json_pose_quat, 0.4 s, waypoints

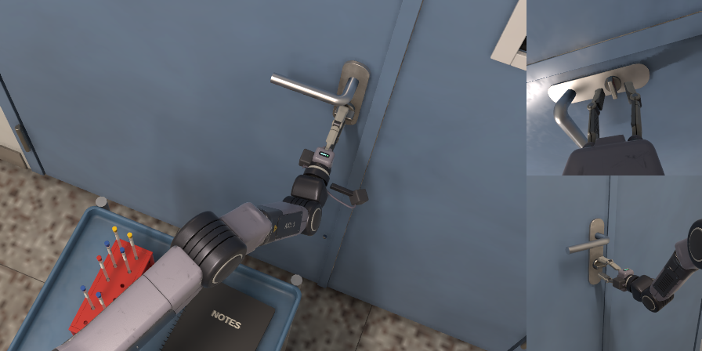R 658 342 973, 71 71 0, 0 0 -100, 34. Camera 209 -257 2229, 20 39 -90, 92 -39 4
{"arm": {"position": [0.658, 0.342, 0.973], "rotation": [0.654, -0.654, 0.269, -0.271], "gripper": 0.034}}

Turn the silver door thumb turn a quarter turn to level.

{"arm": {"position": [0.605, 0.292, 0.975], "gripper": 0.056}}
